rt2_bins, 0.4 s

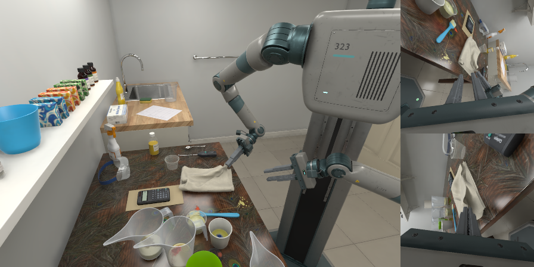R 35 -417 854, 86 -23 -46, -44 15 -89, 2. L 120 -188 942, 0 -85 -53, -17 -52 83, 24. Camera 862 -38 1508, -73 -50 -46, -56 83 0

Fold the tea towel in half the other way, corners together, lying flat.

0 125 126 128 129 130 144 254 128 128 128 128 128 128 206
